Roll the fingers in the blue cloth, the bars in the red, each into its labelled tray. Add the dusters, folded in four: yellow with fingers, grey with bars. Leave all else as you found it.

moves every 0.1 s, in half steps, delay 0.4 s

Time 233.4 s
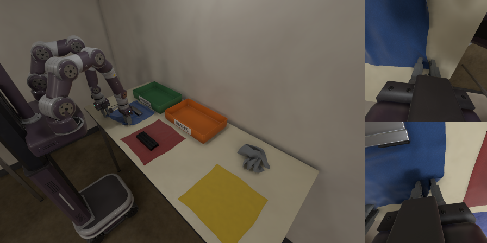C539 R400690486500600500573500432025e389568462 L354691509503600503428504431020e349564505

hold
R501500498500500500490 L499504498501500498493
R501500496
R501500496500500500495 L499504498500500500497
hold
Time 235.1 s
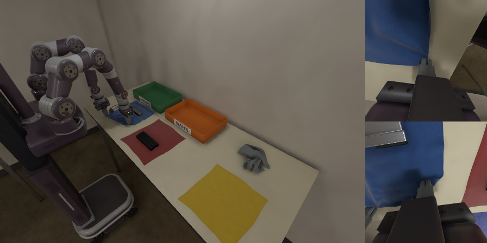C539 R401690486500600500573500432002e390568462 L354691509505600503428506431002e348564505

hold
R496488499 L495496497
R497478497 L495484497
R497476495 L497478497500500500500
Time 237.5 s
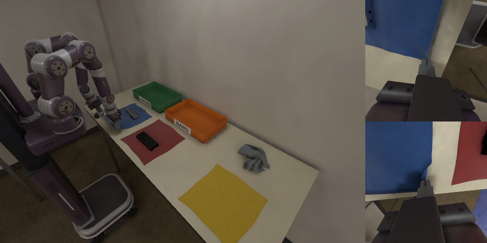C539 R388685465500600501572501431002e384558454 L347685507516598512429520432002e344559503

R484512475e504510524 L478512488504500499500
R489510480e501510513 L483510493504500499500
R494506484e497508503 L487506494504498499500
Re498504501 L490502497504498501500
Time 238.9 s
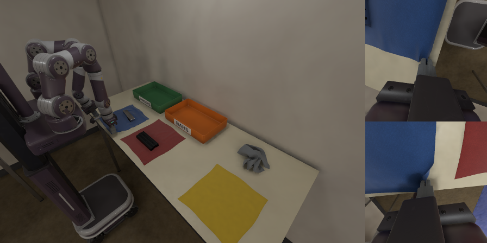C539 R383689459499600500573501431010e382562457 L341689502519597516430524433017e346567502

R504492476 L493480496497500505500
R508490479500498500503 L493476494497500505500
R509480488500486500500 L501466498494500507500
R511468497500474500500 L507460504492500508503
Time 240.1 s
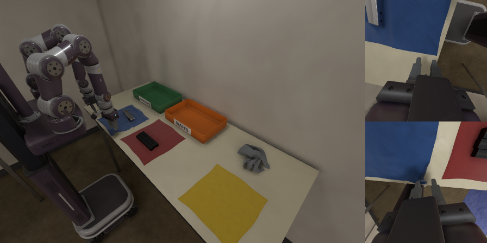C539 R389676459500600500590500456028e385549449 L347674505506600505428507431027e340547499

R538496552500466500500 L557498534499500502500
R539498554500464500500 L559498536499500502500
R537498555501464498500 L557498536
R537498555502466499500 L555498535498500501500
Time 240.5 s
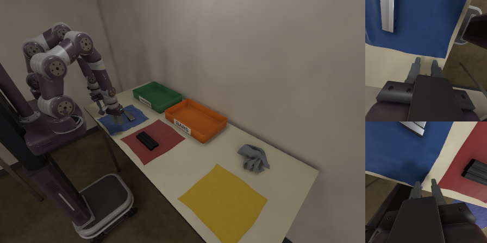C539 R395673465500600500597500477028e387549450 L355673510503600502428504431031e341547501

R537496554502466499500 L553496535498500501503
R536496549500466500500 L551498534
R536502551500464500500 L550504536500500500494
R538512552499464502500 L550514538499500502500
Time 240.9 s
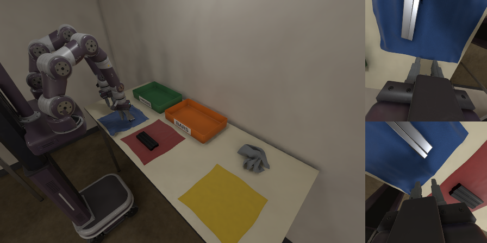C539 R403673477500600499600500503028e390552454 L367673517501600501428502431031e346550504

R540522552499466502500 L550522538498500501500
R542528553499464502500 L549530540
R539532548501464502500 L546532537500500500500
R533530540501464502500 L541532532499500502500
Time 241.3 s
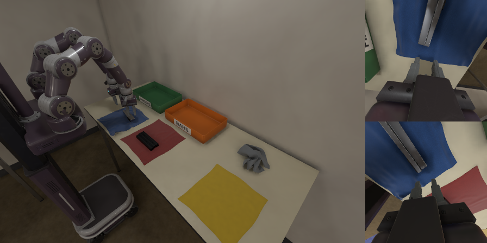C539 R412674490499600499595501531028e395558459 L380673526500600499428499431028e351557508

R523522529500464500500 L529524522
R514516518500468500500 L519516515500500500500
R504506507502480501500 L508506508500500500500
hold
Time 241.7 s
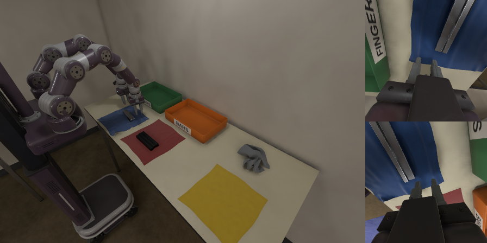C539 R419679499497600498585504552028e399566464 L389679534498600498428497431028e355565512

R500498500
hold
L499498498
hold
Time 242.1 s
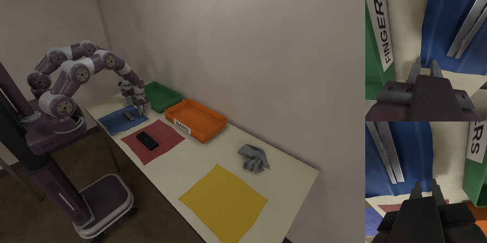C539 R423683504496600497572505569028e401573466 L394683538497600497428495431028e358572514

hold
R501516502500500500503 L504514499500500500503
R503532505500500500495 L508528500500500500495
R505534505 L510532501
R505526505 L508526500
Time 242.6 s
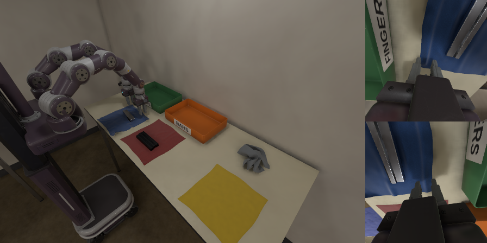C539 R423683504497600497572504569028e401573466 L394683538497600497428495431028e358572514

R501516502 L502516499501500498505
R498508499 L499508496
R498504499 L499504498501500498490
R499504498 L499504498500500500500
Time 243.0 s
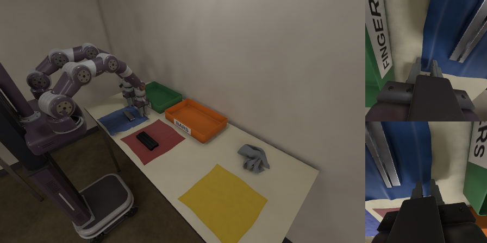C539 R424688505496600497572505569023e402578468 L395688538497600496428495431028e360577515

hold
hold
hold
R499502498500500500496 L499500498500500500497
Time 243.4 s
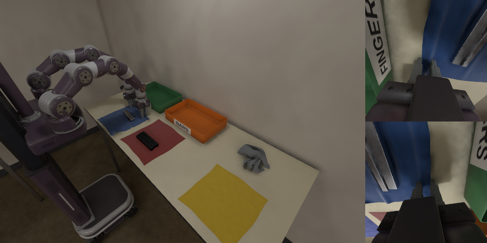C539 R424691506497600497572504569023e402581469 L396691538497600497428496431021e361580515

R497500497 L499498498500500500508
hold
hold
R497500497498500499496 L498498499500500500496
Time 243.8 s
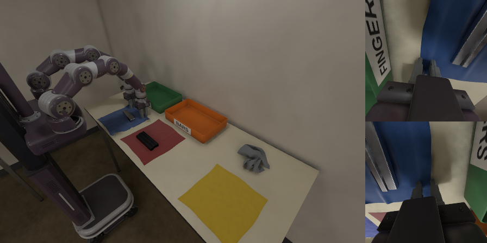C539 R424691506497600497572504569023e402581469 L396691538497600496428496431018e361580515

L499498498
R497500495500500500496 L497498497500500500495
R497500495 L497498495
R495500495500500500497 L495498495500500500497
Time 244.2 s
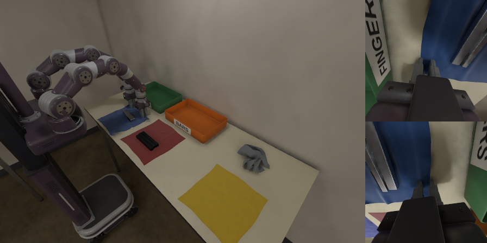C539 R424691506497600497572504569015e402581469 L396691538497600496428495431019e361579515

R495500495
L497498497500500500504
hold
R499500498500500500497 L498498499500500500497
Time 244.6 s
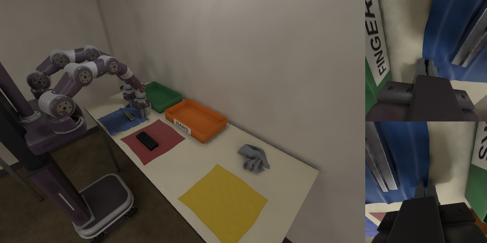C539 R424691505497600497572504569006e402580469 L395691537497600496428495431004e360579515

hold
R499500498500500500507 L499498498500500500505
hold
hold
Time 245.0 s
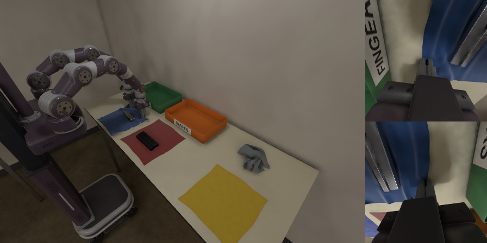C539 R423691505497600497572504570000e402580468 L395691537497600496428495431002e360579515

R499500498500500500497
hold
R499500498500500500507
hold
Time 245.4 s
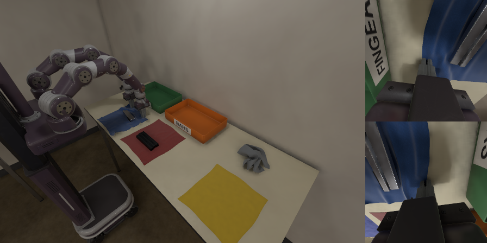C539 R423691505497600497572504570004e402580468 L395691537497600496428495431003e360579515

R501500498500500500497
hold
R498500499500500500507
R498500499
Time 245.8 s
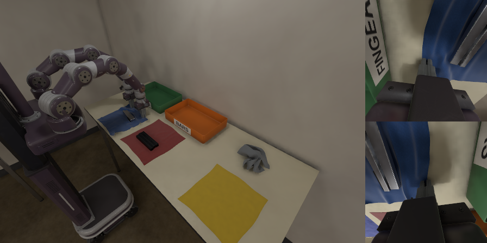C539 R423691505497600497572504570004e402580468 L395691537497600496428495431003e360579515

hold
R501500498500500500497
hold
hold
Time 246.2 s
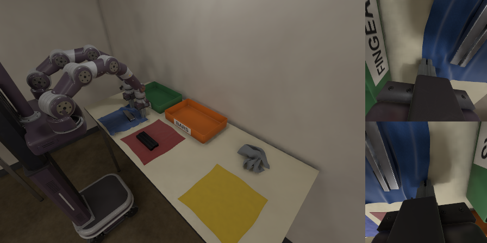C539 R423691505497600497572504570004e402580468 L395691537497600496428495431003e360579515

R499500498500500500507
hold
R498500499500500500497
hold
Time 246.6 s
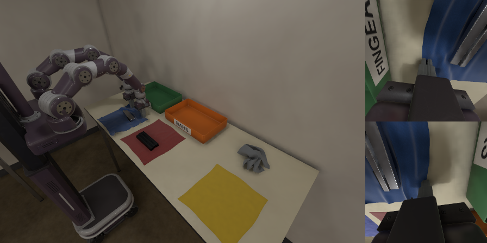C539 R423691505497600497572505570000e402580468 L395691537497600496428495431003e360579515

R499500498500500500505
hold
hold
R500500500500500500497
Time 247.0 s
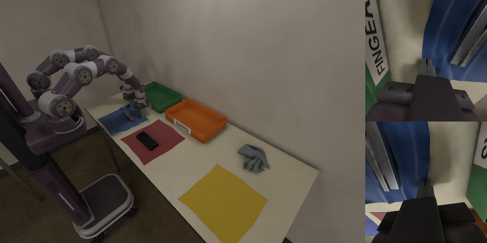C539 R423691505497600497572505570000e402580468 L395691537497600496428495431003e360579515

hold
R499500498500500500507
R499500498
hold
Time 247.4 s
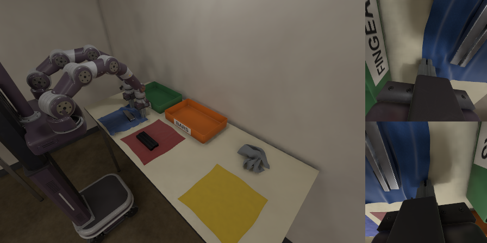C539 R423691505497600497572505570000e402580468 L395691537497600496428495431003e360579515

R501500498500500500497
hold
R499500498500500500507
hold
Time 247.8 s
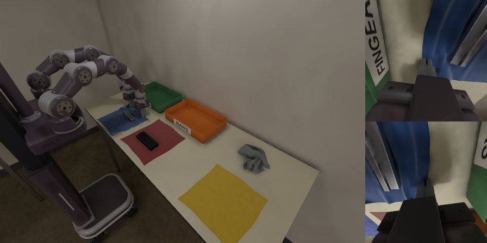C539 R423691505497600497572505570004e402580468 L395691537497600496428495431003e360579515

R498500499500500500497
hold
R499500498500500500507
hold
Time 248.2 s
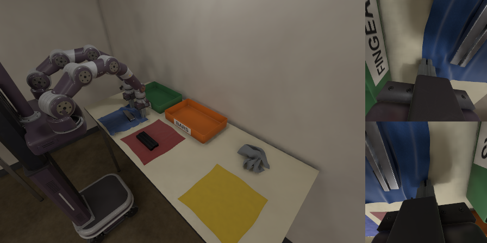C539 R423691505497600497572505570004e402580468 L395691537497600496428495431003e360579515

hold
R500500500500500500497
hold
R499500498500500500507
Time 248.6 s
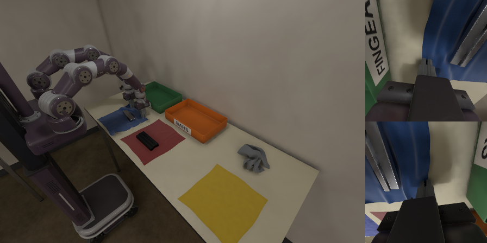C539 R423691505496600497572505570004e402580469 L395691537497600496428495431003e360579515

R499500498
R499500498500500500497
hold
R499500498500500500507
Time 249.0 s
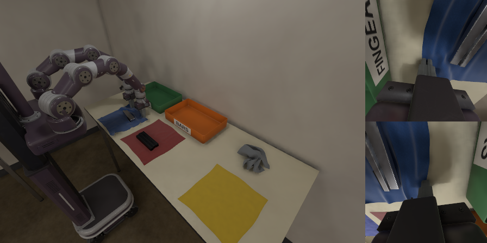C539 R423691505496600496572505570000e402580469 L395691537497600496428495431003e360579515

hold
hold
R500500500501500498497
hold
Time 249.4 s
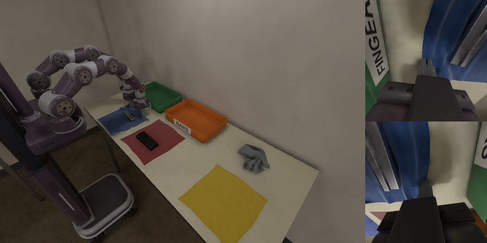C539 R423691505496600496572505570000e402580469 L395691537497600496428495431003e360579515

R499500498500500500507
R499500498
R501500498500500500495 L498498499500500500495
hold
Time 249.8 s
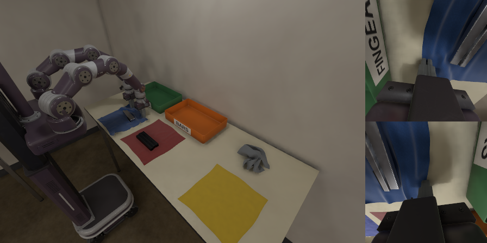C539 R423691505497600497572504570000e402580469 L395691537497600496428495431003e360579515

R498500499
hold
hold
hold
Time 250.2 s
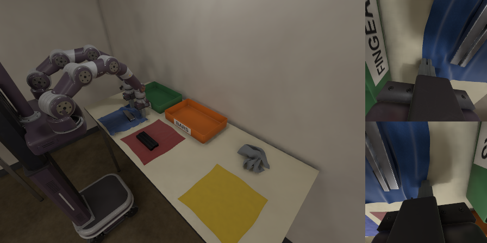C539 R423691505497600496572505570000e402580469 L395691537497600496428495431002e360579515

R499496498502500499514
R499492498505500497522
R497490497505500495500
R493492494503500495506
R491492494
R490496491
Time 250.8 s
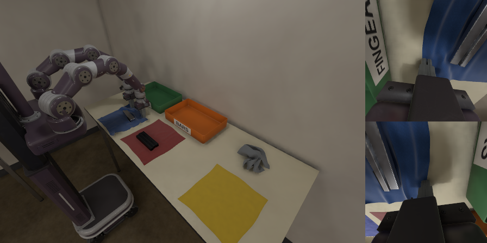C539 R423691505497600497572504570012e402580468 L395691537497600496428495431002e360579515

hold
R497500495
hold
hold
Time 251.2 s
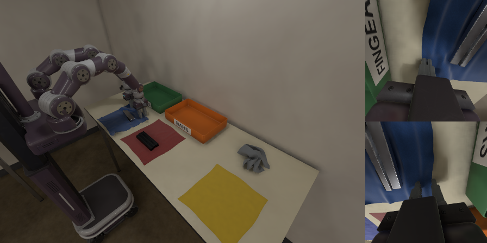C539 R422689504500600500572500570028e400576467 L395691537497600496428495431002e360579515

hold
R502500501
R504504501
R502506499
R501506498
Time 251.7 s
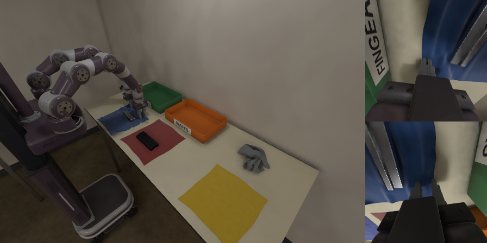C539 R422690503500600500572500570028e400576467 L395691537497600496428495431002e360579515

R498506499
R498504499
hold
R499504498500500500494
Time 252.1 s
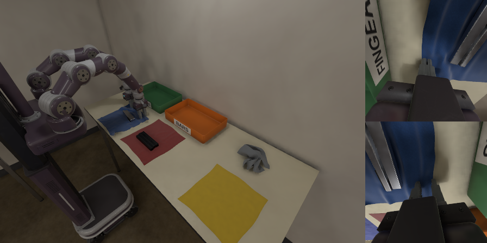C539 R422691503500600500572500570028e401577468 L395691537497600496428495431002e360579515

hold
R497504497
hold
R497504495500500500495
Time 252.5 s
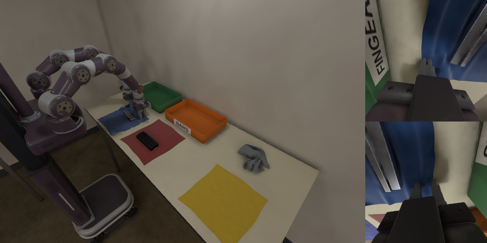C539 R422691504500600500572500570023e401578468 L395691537497600496428495431002e360579515

R495504495
R495504495499500502495
R493504494
R496504493500500500496
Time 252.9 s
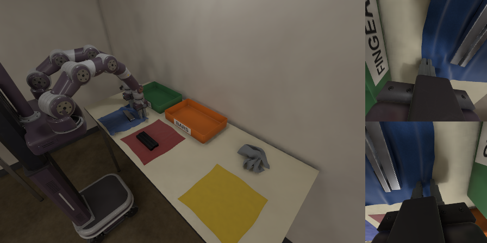C539 R422691504500600500572500570017e401578468 L395691537497600496428495431002e360579515

R494504492
R494504492
hold
hold
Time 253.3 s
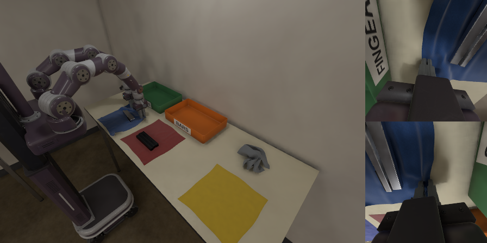C539 R422691503500600500572500570008e401577468 L395691537497600496428495431002e360579515

R497504497498500501497
R495504497
R495504497500500500504
hold
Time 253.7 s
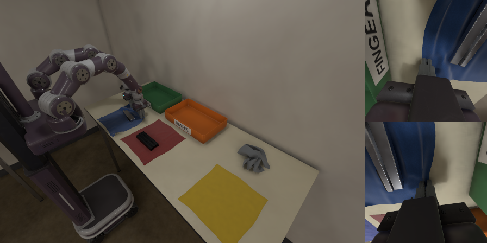C539 R422691503500600501572499570008e400577467 L395691537497600496428495431002e360579515

hold
hold
R497504495499500502495
hold
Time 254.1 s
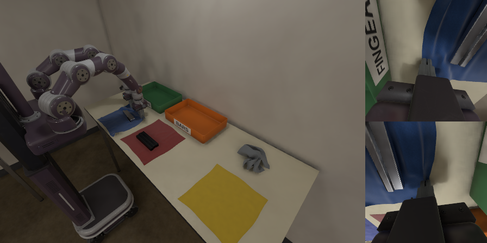C539 R421691503500600500572500570003e400577468 L395691537497600496428495431002e360579515

hold
hold
hold
hold
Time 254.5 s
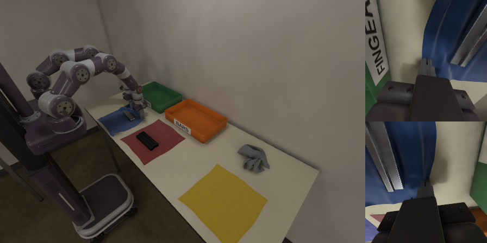C539 R421691503500600500572500570001e400577467 L395691537497600496428495431002e360579515

R497496497 L499494498503500497500
R495490497 L497488495505500495500
R493482496 L494482492505500495500
R491478494501500498500 L492480492505500495500
R488474491503500495500 L489476489506500493500
R487472488509500490500 L485472486509500490500
R482470483511500489500 L482472483511500489500
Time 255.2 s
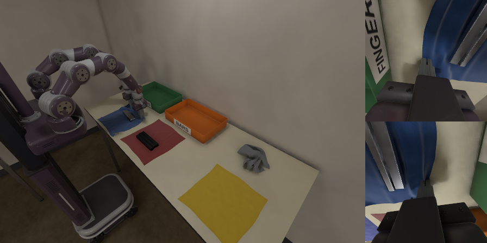C539 R421690502500600500572500570001e400576467 L395690537499600498428498431002e360577514

R477474477511500489500 L479476480511500489500
R476482475512500487500 L473482476513500489500
R474488474512500485500 L471486476514500487500
R472492474512500487500 L472490474514500485500
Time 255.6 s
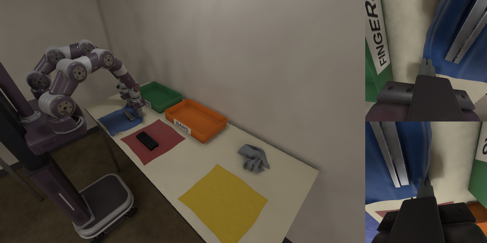C539 R419685501503600503572495570001e397570465 L393685535504600503428505431002e358570512

R468494473514500487500 L471494469512500485500
R467500470514500487500 L470502467512500487500
R468508466512500487500 L465510468511500489500
R476512473509500488500 L471514476511500490500
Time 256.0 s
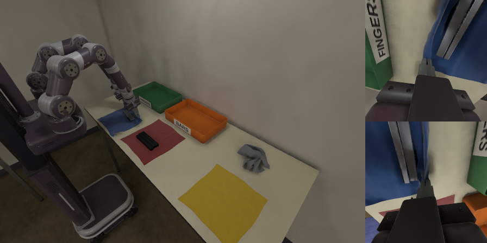C539 R414681496514598513570480568001e390563459 L387681530514598514429520432002e351562505

R486512482506502491500e480522468 L481512487508500492500e451530468
R491512487506502493500e494506498 L488510492508500494500e474516481
R492508492505500495500 L492508492505500495500e489506489
Le499500496
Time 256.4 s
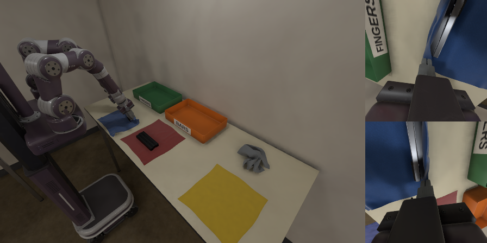C539 R408681491523595522568469566001e381567446 L382681525523595521431531434002e339566496

L497500495501500498500
hold
R499500498 L498498499
hold
